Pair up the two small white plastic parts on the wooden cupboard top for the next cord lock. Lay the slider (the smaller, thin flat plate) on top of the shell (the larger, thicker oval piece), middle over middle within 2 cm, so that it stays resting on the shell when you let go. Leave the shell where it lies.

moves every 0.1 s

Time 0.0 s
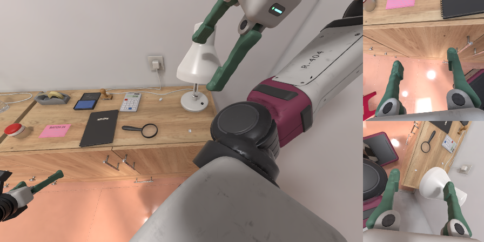C554 R513530312463591521482470594100e581510318 L373622277475573564594502534100e414602193

hold
R500499500 L500499500
R500495500e500495500 L500495500e500495500
R500490500e500490501 L500490500e500490500
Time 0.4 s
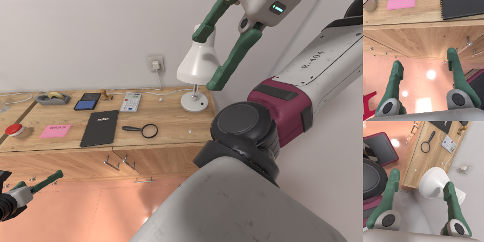C554 R513530312463591521482470594100e582511317 L373621277475573564594502534100e414602193

R500485500e500485501 L500485500e501485500
R500482500e500481500 L501481500e500481500
R500478499e501478497 L501477500e499479500
R500474499e502475492 L500474500e497477500
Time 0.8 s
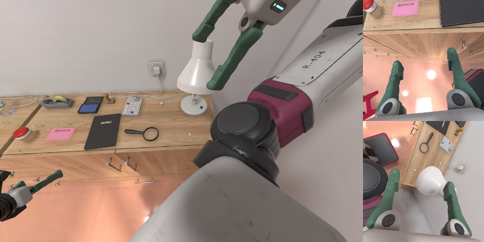C554 R513529312464591521482471594100e582511316 L373620277475573563594502535100e413603193

R500476500e501477495 L500477500e498478500
R500480500e500480500 L500480499e500480500
R500481500e500481501 L500481500e500480500
R500480500e500480500 L500480500e500480500
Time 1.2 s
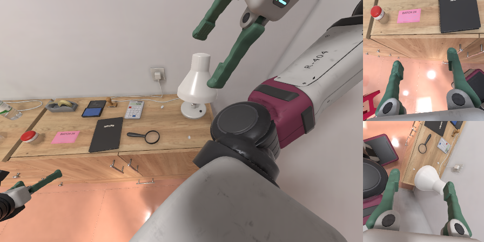C554 R513528312464591521482470594100e582510315 L373620277475573563594502534100e413602193

R500479500e500479499 L500480500e500480500
R500480500e500480501 L500481500e500480500
R500480500e500480501 L500480500e500480500
R500481500e500480501 L500480500e500480500
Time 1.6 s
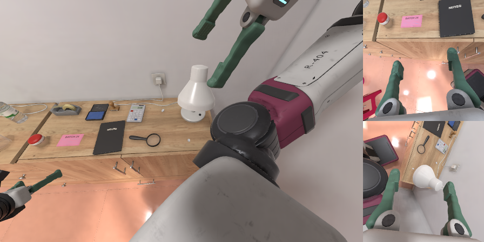C554 R513528312464591521482470594100e582510315 L373620277475573564594502534100e413602193

R500480500e500480500 L500480500e500480500
R500480500e500480501 L500481500e500480500
R500480500e500480501 L500480500e500480500
R500480500e500480500 L500479500e500480500
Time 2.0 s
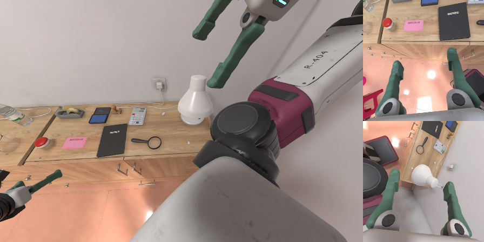C554 R513528312464591521482470594100e582510315 L373620277475573563594502534100e413602193

R500480500e500480499 L500479500e500480500
R500480500e500480500 L500480500e500480500
R500479500e500480500 L500480500e500480500
R500479500e500480500 L500480500e500480500
